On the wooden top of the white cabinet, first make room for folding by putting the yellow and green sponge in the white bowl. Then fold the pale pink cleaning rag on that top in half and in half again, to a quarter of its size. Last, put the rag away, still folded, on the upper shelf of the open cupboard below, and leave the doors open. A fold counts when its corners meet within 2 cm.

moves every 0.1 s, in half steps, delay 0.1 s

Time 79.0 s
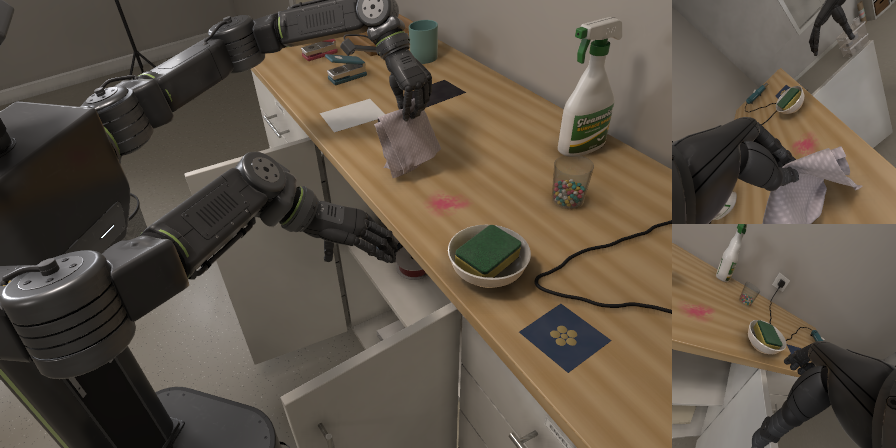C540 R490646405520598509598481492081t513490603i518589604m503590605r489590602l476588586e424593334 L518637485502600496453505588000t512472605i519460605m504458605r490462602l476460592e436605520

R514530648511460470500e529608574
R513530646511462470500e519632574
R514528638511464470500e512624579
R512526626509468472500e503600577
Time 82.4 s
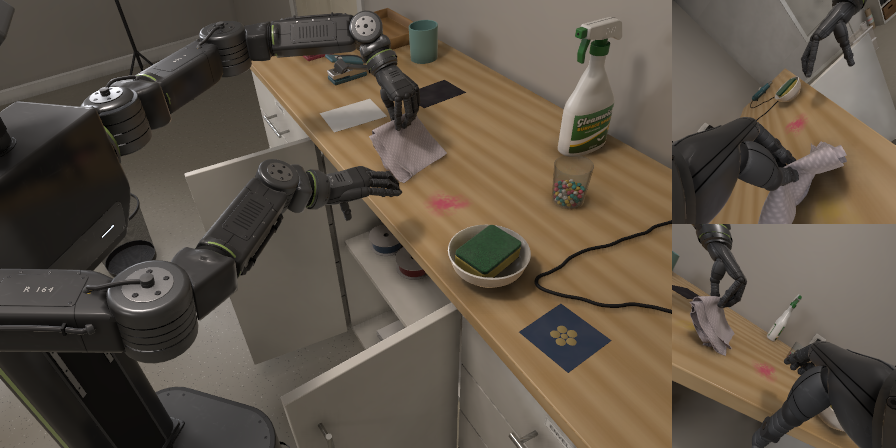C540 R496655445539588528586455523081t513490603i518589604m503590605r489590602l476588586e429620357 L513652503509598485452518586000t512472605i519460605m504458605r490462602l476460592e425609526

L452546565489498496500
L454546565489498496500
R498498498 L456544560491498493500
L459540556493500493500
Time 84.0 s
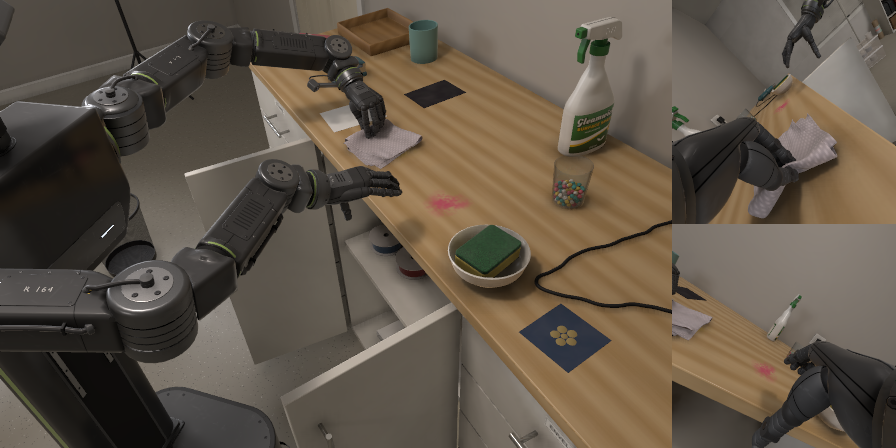C540 R496655445539588528586455523081t513490603i518589604m503590605r489590602l476588586e429620356 L499666523514596475452528583000t512472605i519460605m504458605r490462602l476460592e417609530

L514432455524502512500
L517422446524502512500
L520418438520504511500
L524416431516504509500
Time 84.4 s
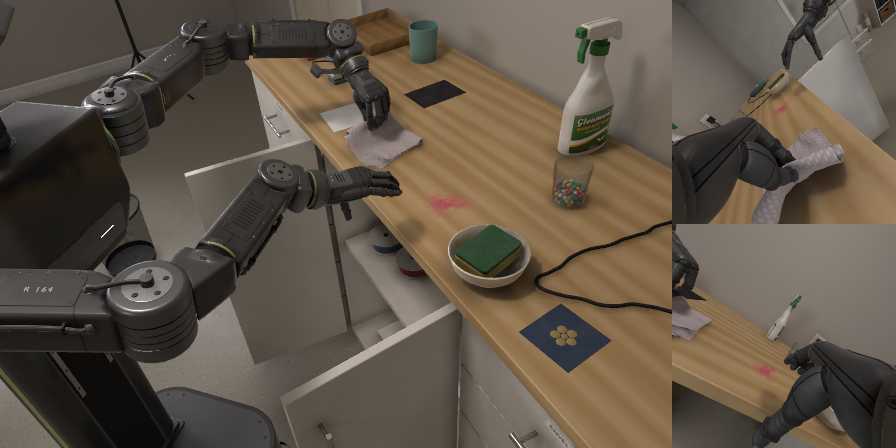C540 R496654445539588528586455523081t513490603i518589604m503590605r489590602l476588586e429620356 L501656516507599487452515586000t512472605i519460605m504458605r490462602l476460592e417608530

L527416424513506506500
L531416420513506506500
L532420413511506506500
L535432409509506505500
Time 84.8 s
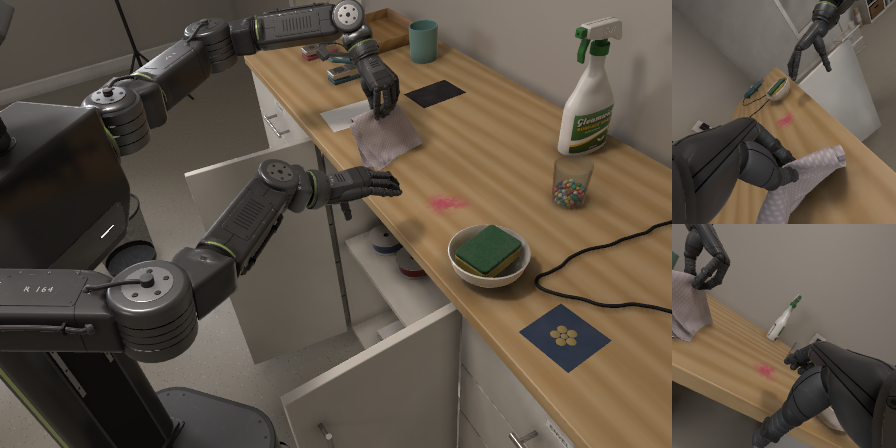C540 R496655445539588528586455523081t513490603i518589604m503590605r489590602l476588586e429620357 L506644505503600494454507588000t512472605i519460605m504458605r490462602l476460592e422607528

L536446404
L537462400
L539474398
L539482398
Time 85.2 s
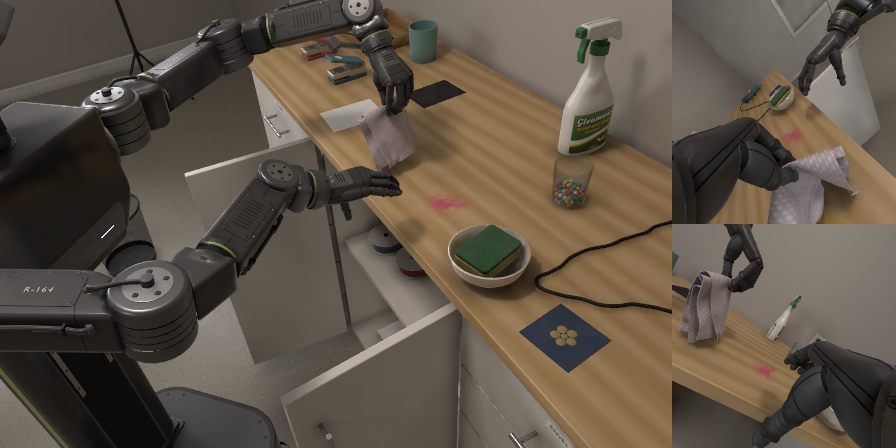C540 R496655445539588528586455523081t513490603i518589604m503590605r489590602l476588586e429620357 L511638493501600496455504589000t512472605i519460605m504458605r490462602l476460592e429607524

L538484402
L531488420
L522490439
L512494463
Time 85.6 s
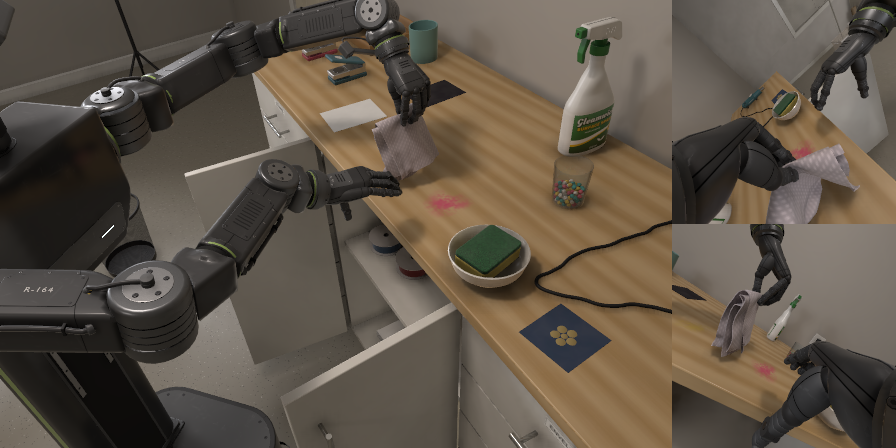C540 R496655445539588528586455523081t513490603i518589604m503590605r489590602l476588586e429620357 L517636479501600496455504589000t512472605i519460605m504458605r490462602l476460592e437608519

L505496481
hold
hold
L497498496
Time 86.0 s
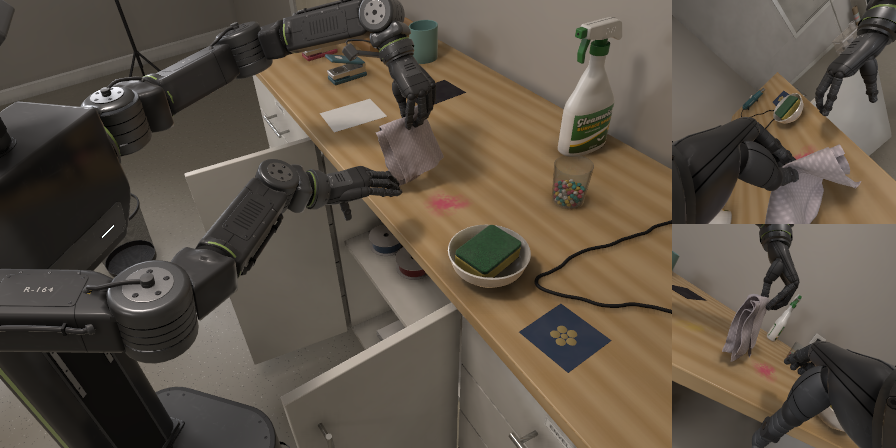C540 R496654445539588528586455523081t513490603i518589604m503590605r489590602l476588586e429620357 L518636476502600496455504589000t512472605i519460605m504458605r490462602l476460592e439608517

hold
L498498498502500500500
hold
hold
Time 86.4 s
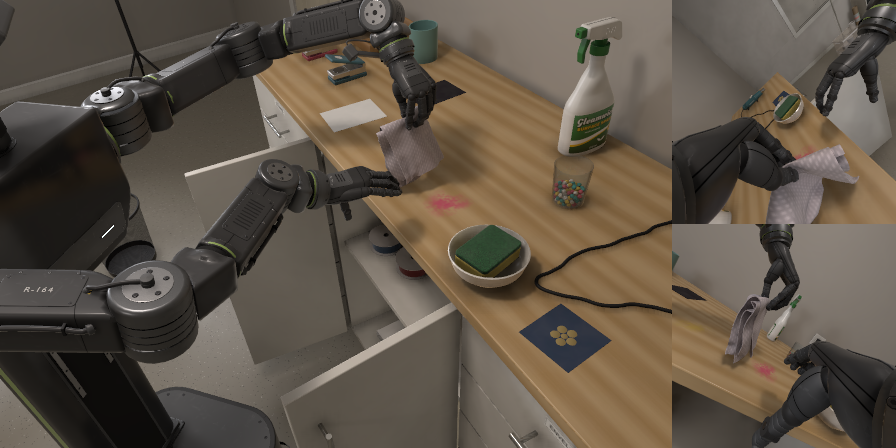C540 R496654445539588528586455523081t513490603i518589604m503590605r489590602l476588586e429620357 L518636475502600496455504589000t512472605i519460605m504458605r490462602l476460592e439608517

hold
hold
hold
hold
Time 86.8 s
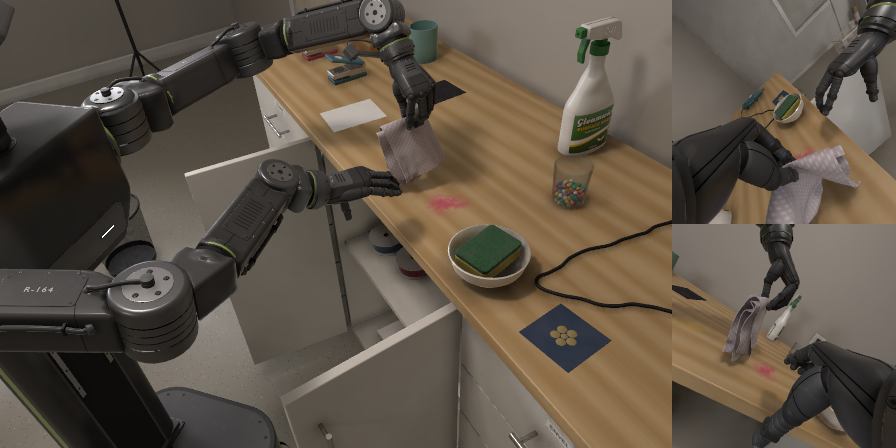C540 R496654445539588528586455523081t513490603i518589604m503590605r489590602l476588586e429620357 L518636475502600497455504589000t512472605i519460605m504458605r490462602l476460592e439608517

hold
hold
hold
hold
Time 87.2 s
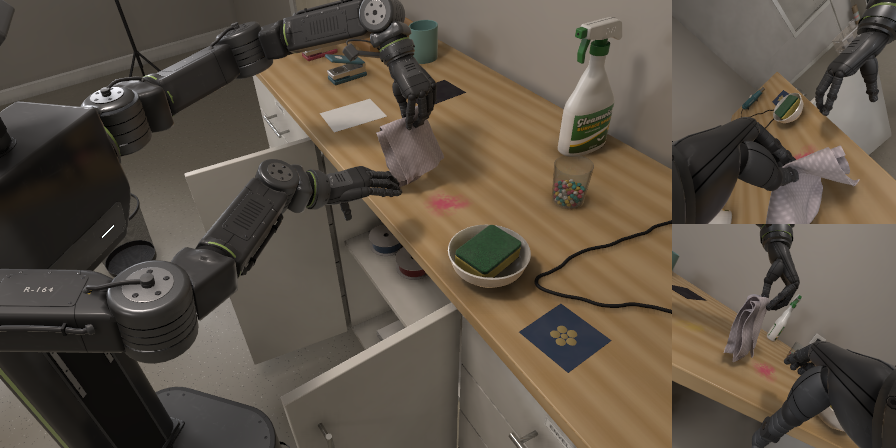C540 R496654445539588528586455523081t513490603i518589604m503590605r489590602l476588586e429620357 L518636476502600497455504589000t512472605i519460605m504458605r490462602l476460592e439608517

hold
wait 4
L492514503
L490532512
L484542523
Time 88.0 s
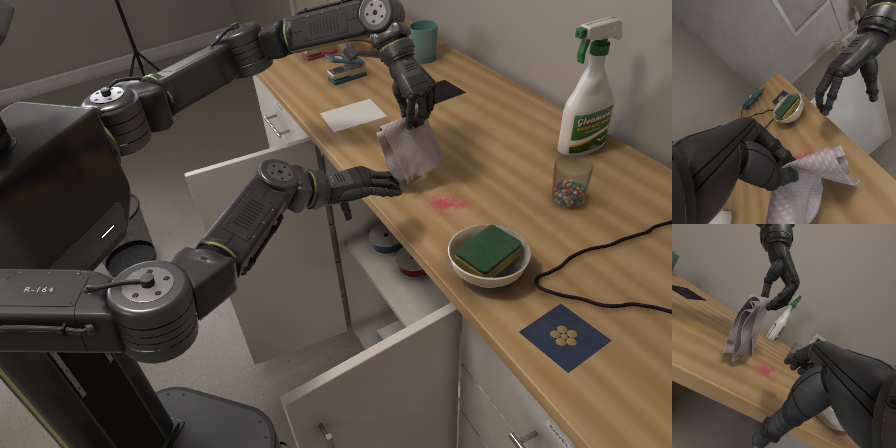C540 R496654445539588528586455523081t513490603i518589604m503590605r489590602l476588586e429620357 L518636476502600497455504589000t512472605i519460605m504458605r490462602l476460592e439608518

L478542536
L474536547
L469528554
L468520558
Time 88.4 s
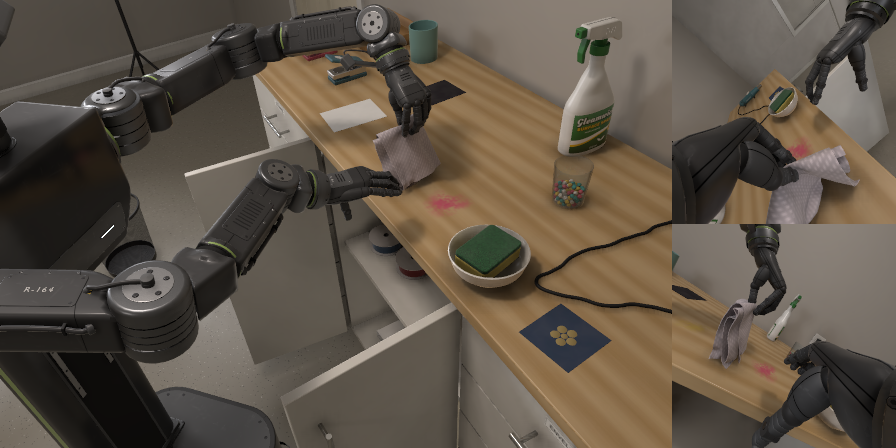C540 R496654445539588528586455523081t513490603i518589604m503590605r489590602l476588586e429620357 L515643481502600497455504589000t512472605i519460605m504458605r490462602l476460592e434609521

L466514559
L466512561
L466510561
L468510558
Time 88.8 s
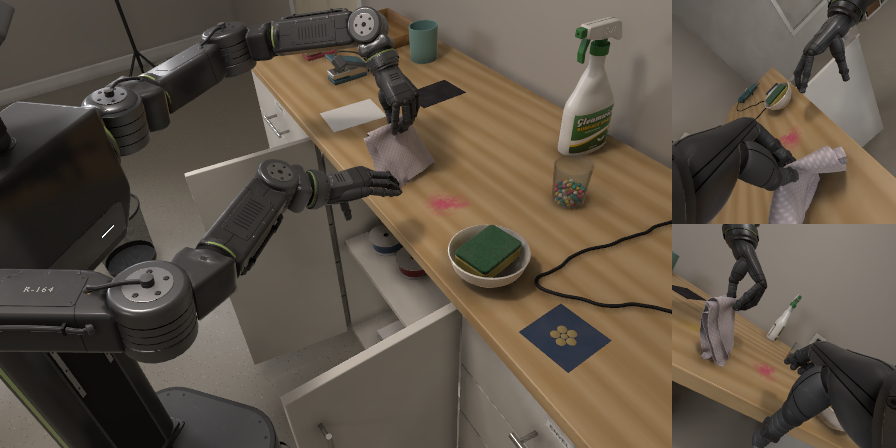C540 R496654445539588528586455523081t513490603i518589604m503590605r489590602l476588586e429620357 L511646490502600497455504589000t512472605i519460605m504458605r490462602l476460592e428608525

L468508552
L476504539
hold
hold
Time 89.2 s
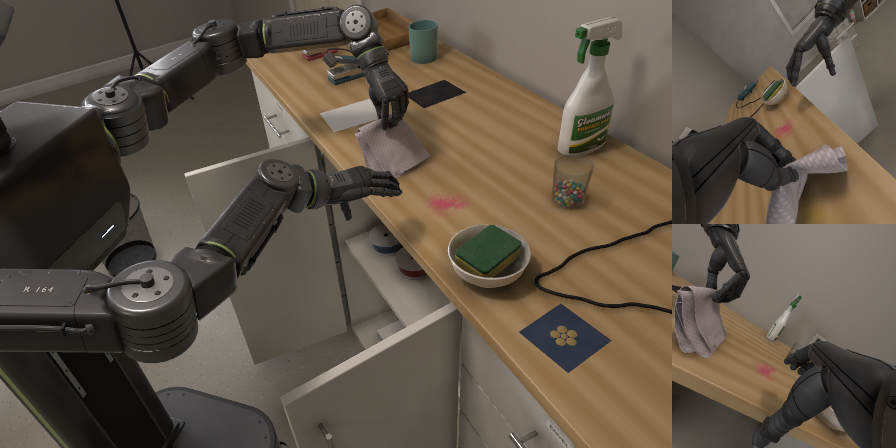C540 R496654445539588528586455523081t513490603i518589604m503590605r489590602l476588586e429620357 L507647498502600496455504589000t512472605i519460605m504458605r490462602l476460592e425608527

hold
hold
L490512514491498495500
L481528530482494489500
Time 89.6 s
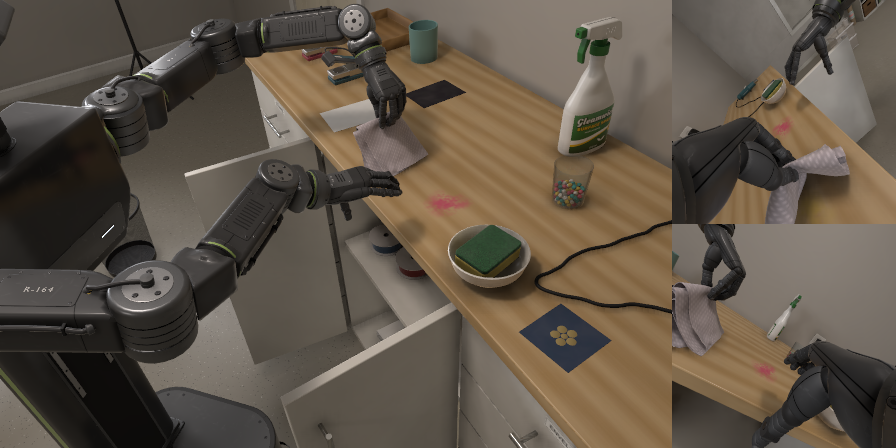C540 R496655445539588528586455523081t513490603i518589604m503590605r489590602l476588586e429620357 L506648499502600496455504589000t512472605i519460605m504458605r490462602l476460592e424608527

L473544545473490484500
L468550552468490481500
L467554556468490481500e456502518
L467554556468490481500e464506514
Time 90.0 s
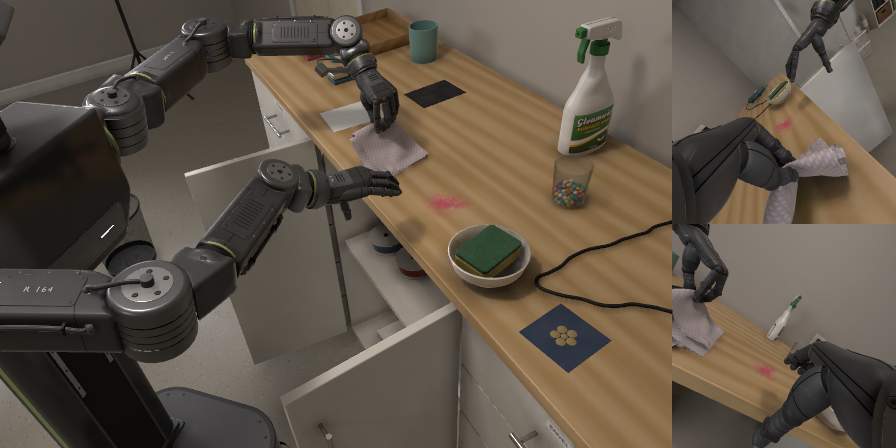C540 R496654445539588528586455523081t513490603i518589604m503590605r489590602l476588586e429620357 L503654505509598483453519586000t512472605i519460605m504458605r490462602l476460592e418607529

Re501502506 L469552556468488481500e473512509
Re499500504 L471548556470488481500e475526508
Re499502504 L473544553473488482500e477546506
L472542550475490482500e474566502
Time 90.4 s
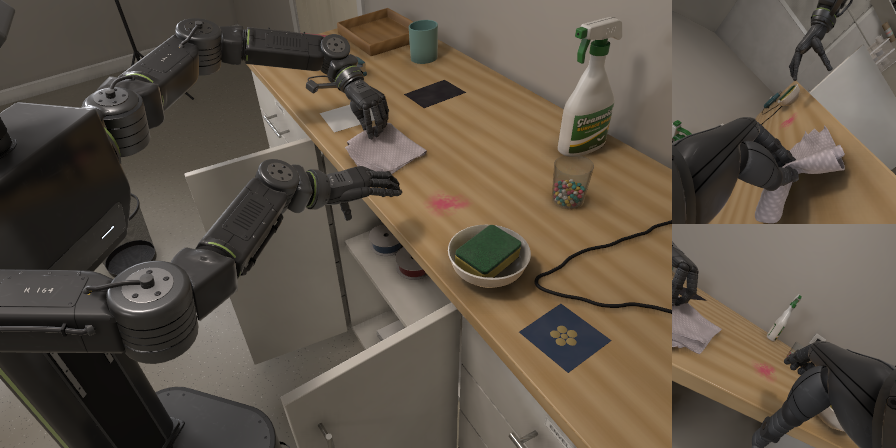C540 R496654445539588528586455523081t513490603i518589604m503590605r489590602l476588586e429620356 L500661513520593469451537579000t512472605i519459605m504458605r490462602l476460592e413608531

L475538541477492486500e480572499
L477534530480494487500e489566498
L485524519484496493500t501486495i498505498m500501499r499497501l500498500e495548495
L489514508491498495500t501497498i499494501m499492500r499490501l498490501
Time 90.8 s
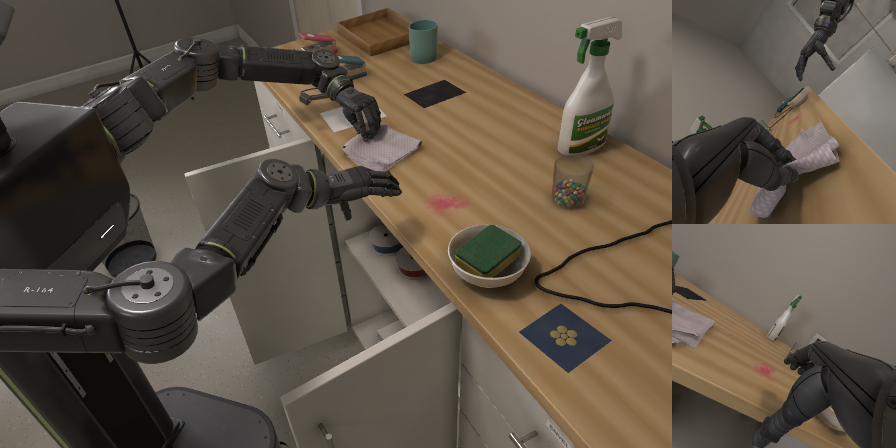C540 R496654445539588528586455523081t513490603i518589604m503590605r489590602l476588586e429620356 L496667520529586458451551571000t512471605i518459605m504458605r490462602l476460592e408620532

Lt500507499i500484501m500487500r499482500l499481501
Lt501510499i500482500m500487499r499482500l501481500
L496498499t500511500m500488500r501488499l502488499
Lt500509501i500492499m500493500r501493500
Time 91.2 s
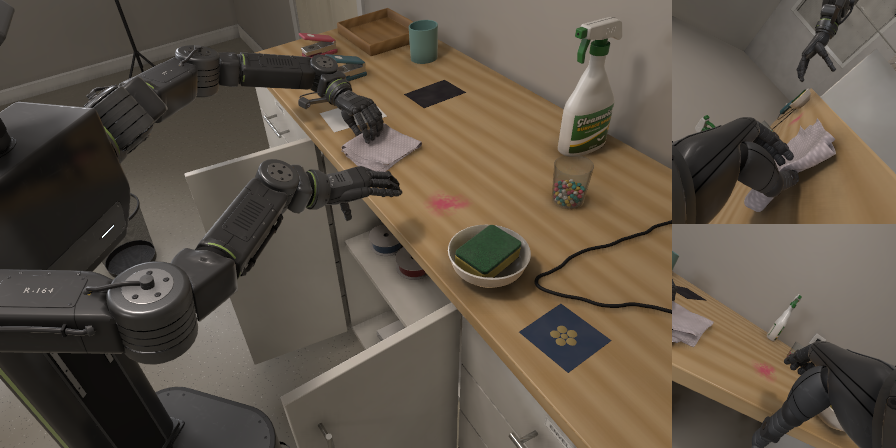C540 R496654444539588528586455523081t513490603i518589604m503590605r489590602l476588586e429620356 L496668520530585457451553570019t513475603i518443605m503444605r489443602l476440592e408621531

Lt500509501r501497500
Lt500509501i500499500l500499500
Lt500510501
Lt500510502
Lt500511502
Lt500511502
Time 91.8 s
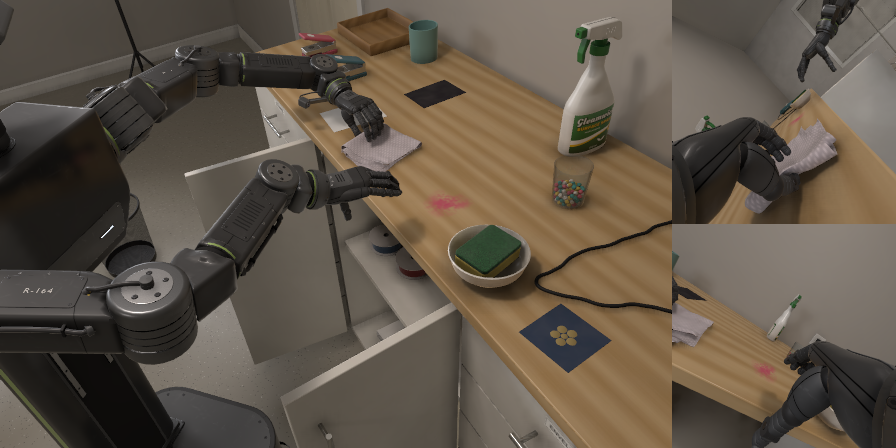C540 R496654444539588528586455523081t513490603i518589604m503590605r489590602l476588586e429620357 L496668520530585457451553570025t513478603i518440605m503440605r490440602l477438592e408621531

Lt500511502
Lt500512502
hold
Lt500513501
Lt500514501
L496492501509500505500
L494478503519500513500t500515501
L494466501530500521500
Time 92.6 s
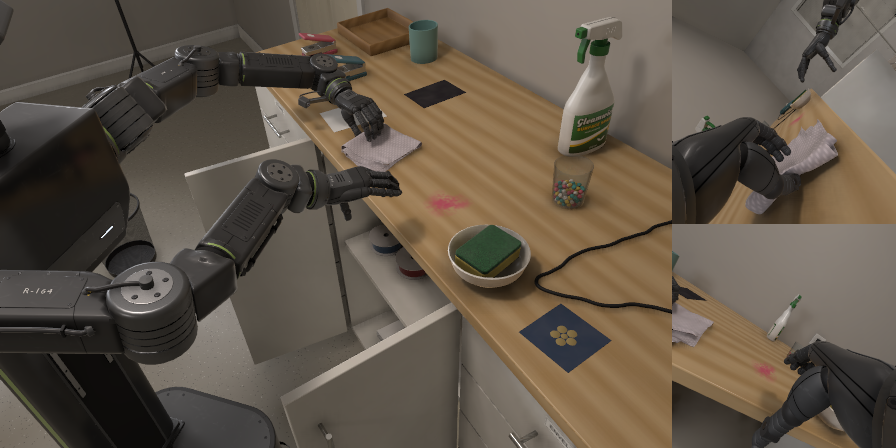C540 R496654444539588528586455523081t513490603i518589604m503590605r489590602l476588586e429620357 L496668520530585457451552570026t513479604i518440605m503440605r490440602l477438592e408621531

L496458499537500526500t499508500i500501500m500501500r500502500l500501500
L498454488537496526500t500494500i500504500m500504500r500504500l500504500
L498458476535490526500t500486499
L500466455531480525500t500493499i500502500m500501500
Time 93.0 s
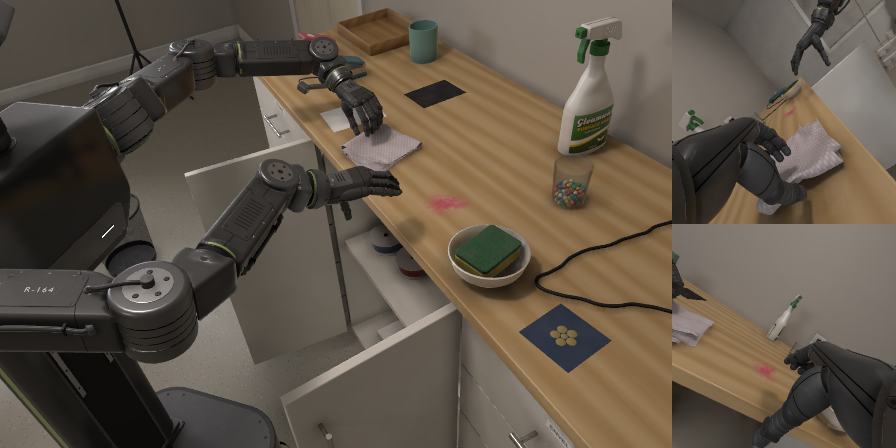C540 R496655445539588528586455523081t513490603i518589604m503590605r489590602l476588586e429620357 L495663521519594472446534577036t513490605i518441605m503441605r490442602l477439592e406617532

L500474433526472522500t500497499m500501500
L503478414524464520500t500496500i500501500
L504482404522462519500t500495500i500502500
L503484412519466515500t500500501i500501500
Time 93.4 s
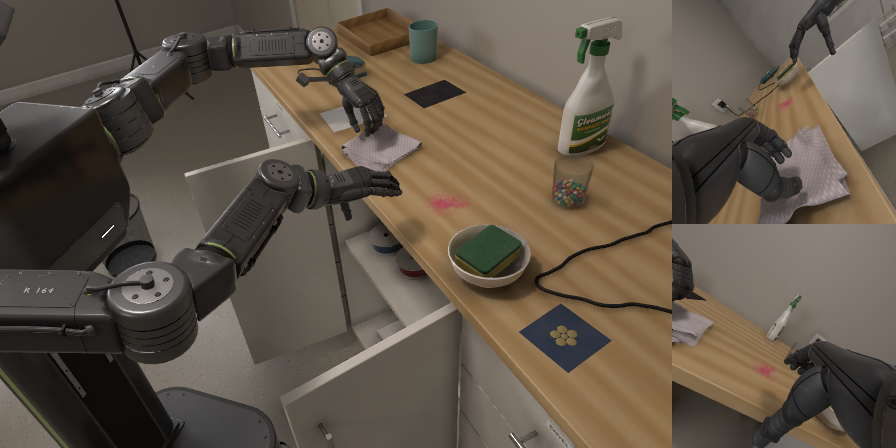C540 R496654445539588528586455523081t513490603i518589604m503590605r489590602l476588586e429620356 L495659511508599490432512572024t513480604i518444605m503444605r490444602l477442592e404613533

L503488426514472512500t500499500
L502490451509480507500t500499500
hold
hold
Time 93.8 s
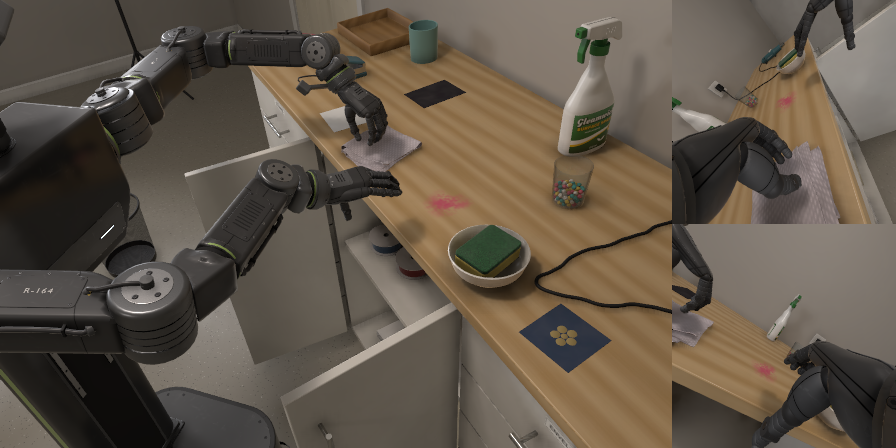C540 R496654445539588528586455523081t513490603i518589604m503590605r489590602l476588586e429620357 L496658502502600498422503563022t513479605i518445605m503444605r490444602l477442592e405611533

hold
hold
hold
L513502492495496497500
L531508482492494491500
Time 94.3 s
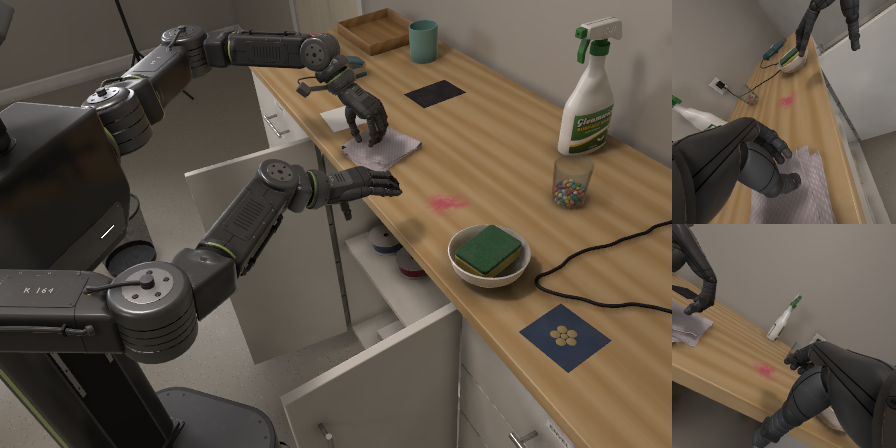C540 R496654445539588528586455523081t513490603i518589604m503590605r489590602l476588586e429620357 L496657500502600499420502560021t513478605i518445605m503444605r490444602l477442592e406611533

L552512475487490484500
L564518469486486480500
L564522469486486478500
L556528472486486480500
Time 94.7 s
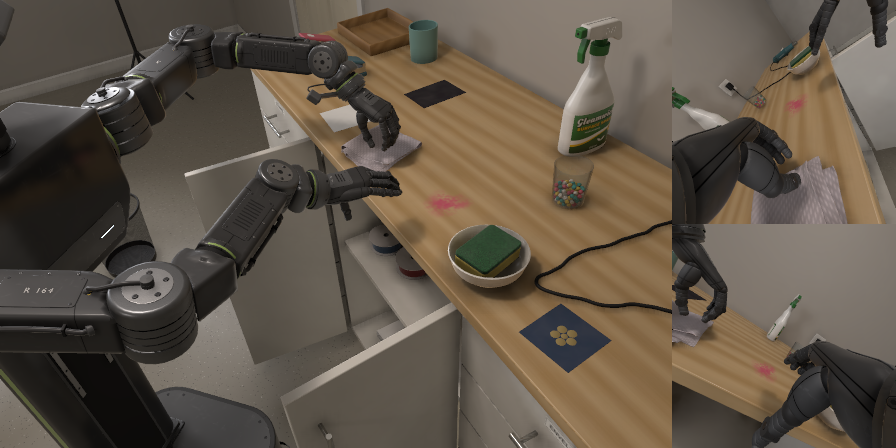C540 R496655445539588528586455523081t513490603i518589604m503590605r489590602l476588586e429620357 L504659497509599493418511556020t513478605i518445605m503444605r490444602l477442592e410611532

L541534479
L524538488494494491500
L511538492
L502534498
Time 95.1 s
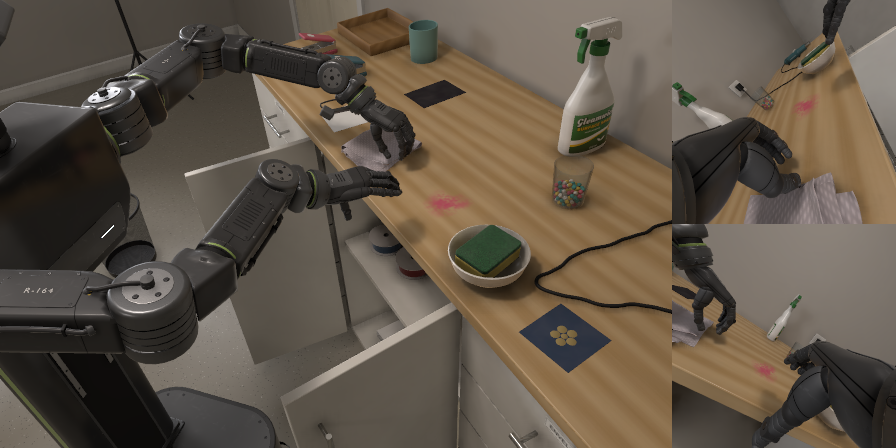C540 R496654445539588528586455523081t513490603i518589604m503590605r489590602l476588586e429620357 L511665494516598489416520551020t513478605i518445605m503444605r490444602l477442592e415611530

L498524498
hold
hold
hold
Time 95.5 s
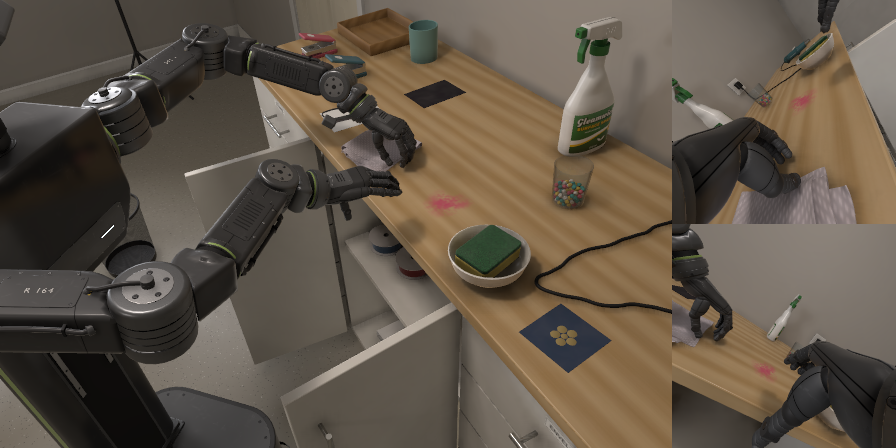C540 R496654445539588528586455523081t513490603i518589604m503590605r489590602l476588586e429620357 L511669494517598489416520551020t513477604i518445605m503444605r490444602l477442592e416611530

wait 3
L498500498
hold
hold
L491500493500506498500
L482500491500514498500
L473502486500522498500
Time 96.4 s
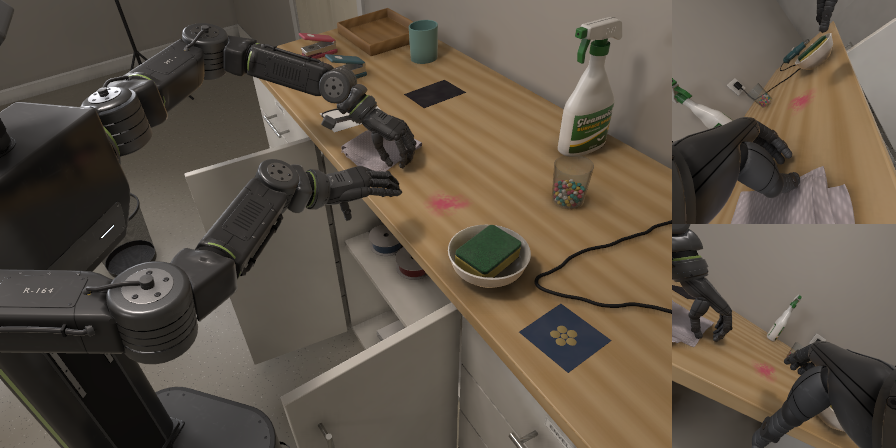C540 R496654445539588528586455523081t513490603i518589604m503590605r489590602l476588586e429620357 L510669493517598489418521553019t512476604i518445605m503444605r490444602l477442592e416611530

L465500484500528500500
L462500480500532500500
L460500481500534500500t500503501
L460502481500534500500
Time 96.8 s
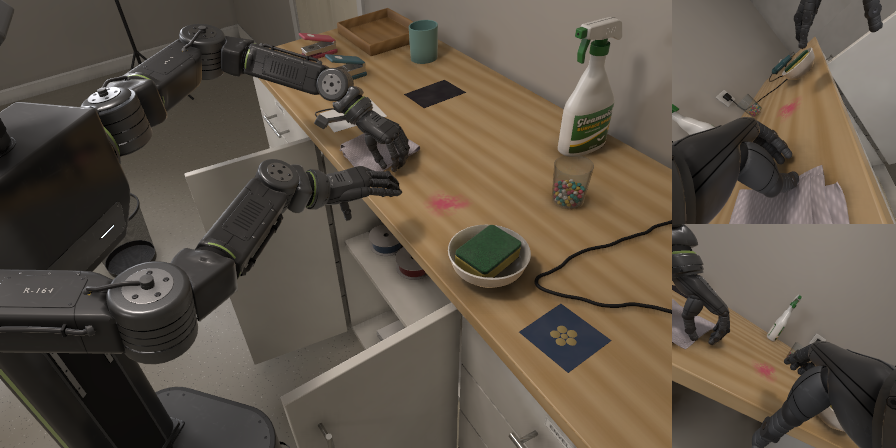C540 R496654445539588528586455523081t513490603i518589604m503590605r489590602l476588586e429620357 L506669491516598487425521563018t512475604i518445605m503444605r490444602l477442592e414611531

L460502481500534500500t501503501
L458502479500534500500t502504501
L458500479500534500500
L458502479500536500500t502505501
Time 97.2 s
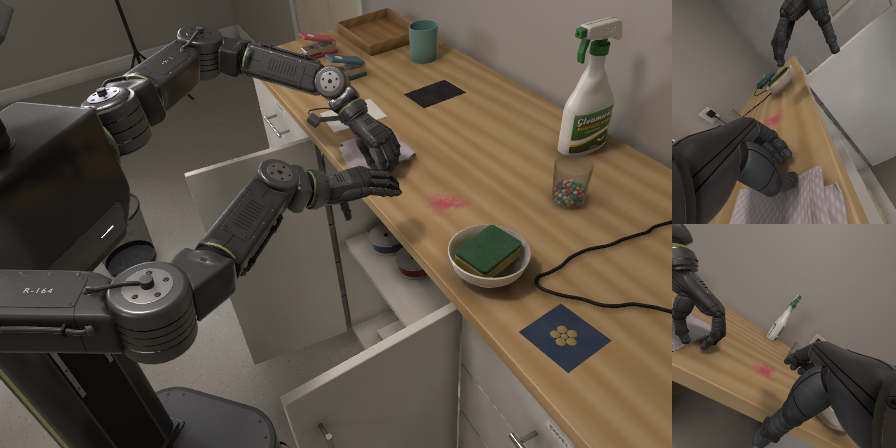C540 R496654445539588528586455523081t513490603i518589604m503590605r489590602l476588586e429620357 L500669488513598484439520576018t511475604i518445605m503444605r490444602l477442592e412611531

L460502481498534500500t503505501
L464502482498530500500t503505501
L469502485498526500500t503505501
Lt503505501
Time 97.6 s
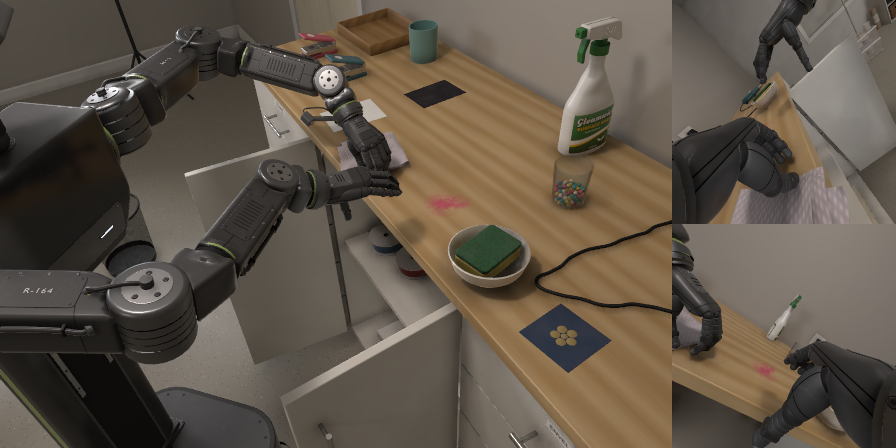C540 R496654445539588528586455523081t513490603i518589604m503590605r489590602l476588586e429620357 L495669485511598482452521585019t512476604i518445605m503444605r490444602l477442592e412612531

Lt503505501
Lt503505501
L493502497500502500500
hold
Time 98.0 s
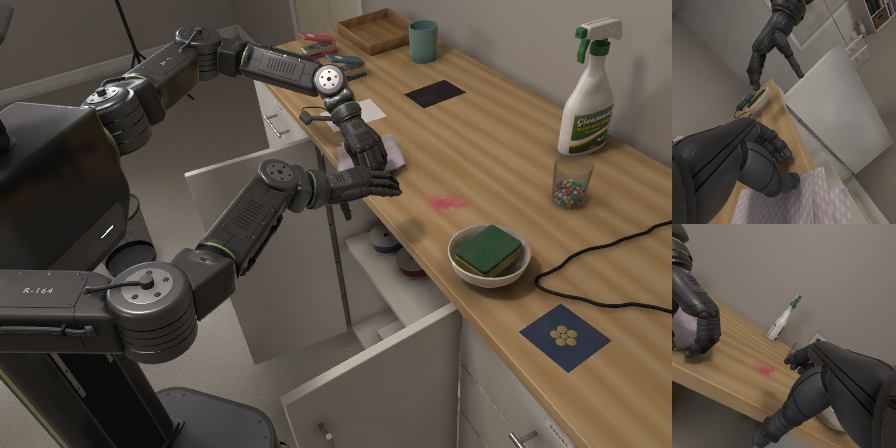C540 R496654445539588528586455523081t513490603i518589604m503590605r489590602l476588586e429620357 L494669485510598482456521587020t512477604i518445605m503444605r490444602l477442592e412612531

L496502499t503505501
hold
Lt502505501
R498490498e501488504 L496494499e502492500
R498474498e501472504 L496480499e502476500
R498454498e500454502 L496460499e502456500
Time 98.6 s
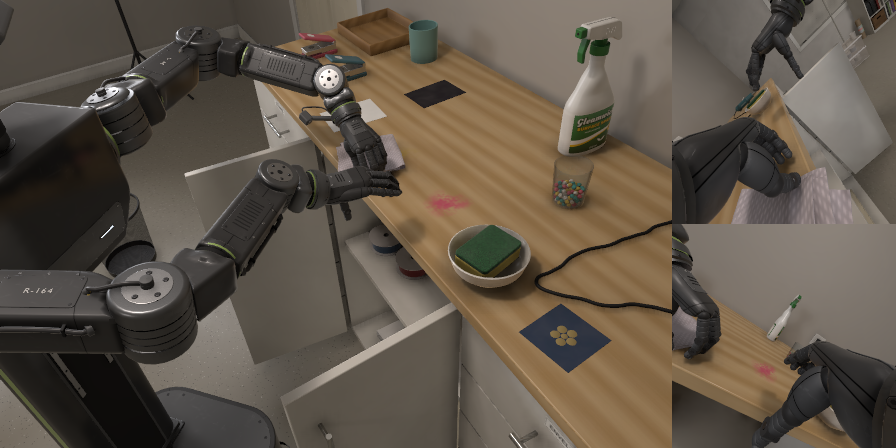C540 R496654445539588528586455523081t513490603i518589604m503590605r489590602l476588586e429619357 L493669485510598482456521587021t514478605i518445605m503444605r490444602l477442592e412611531

R496438499e500440502 L498438498t500501500e500444500
R496426499e500432502 L496426499t498497499e500438500
R496424499e501430504 L498422498t498496499e500436500
R498428498e501432504 L498426498e502434500
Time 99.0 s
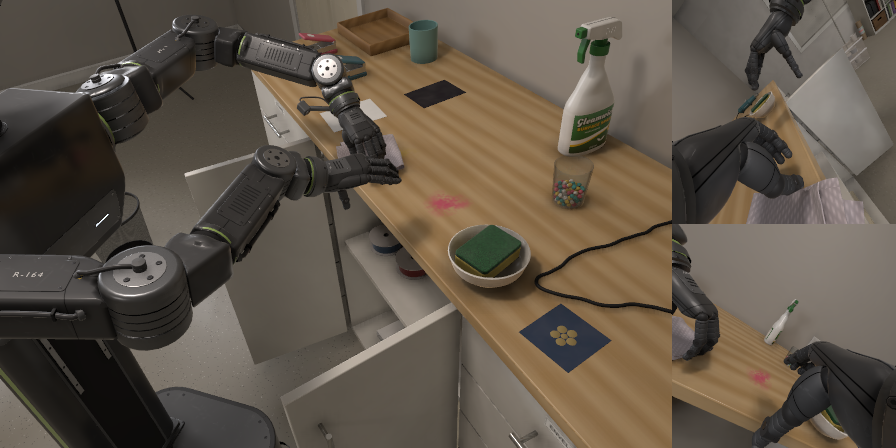C540 R496647445539588528586455523081t513490603i518589604m503590605r489590602l476588586e429612356 L493662485510598482456521587023t514480605i518445605m503444605r490444602l477442592e412605531

R498432498e501434504 L498432498e504434499
R498434498e501436504 L498434498e504436499
R498442498e501442504 L498442498t500499500e504438499
R496456499e499454504 L498454498e506446499
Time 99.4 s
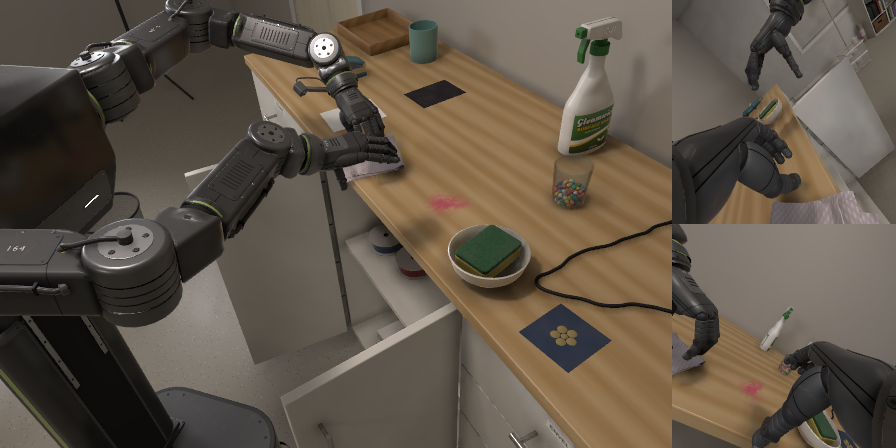C540 R496636445539588528586455523081t513490603i518589604m503590605r489590602l476588586e429602356 L493651485510598482456521587021t513478604i518445605m503444605r490444602l477442592e411595532

Le506460499
hold
R498494498
hold
